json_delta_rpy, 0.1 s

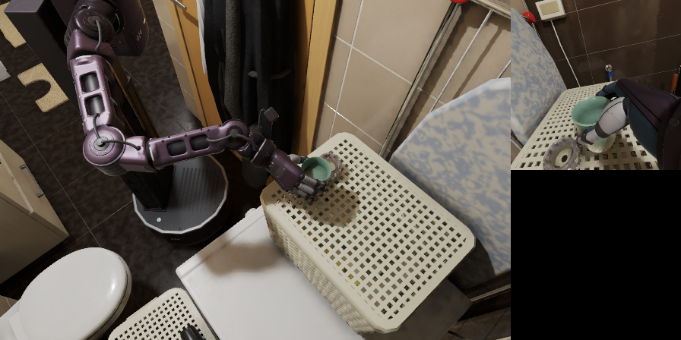R 617 -443 353, 79 23 -57, 37 -92 14, 59, tips 12 -2 105, 18 70 105, 3 69 105, -11 66 102, -23 82 89. Camera 536 -828 1011, -7 51 -86, 100 7 -4

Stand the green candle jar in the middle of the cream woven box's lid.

{"arm": {"position": {"x": 4.0, "y": -2.1, "z": 0.0}, "rotation": {"roll": 0.0, "pitch": 0.1, "yaw": -0.3}, "grip": 0.54}}
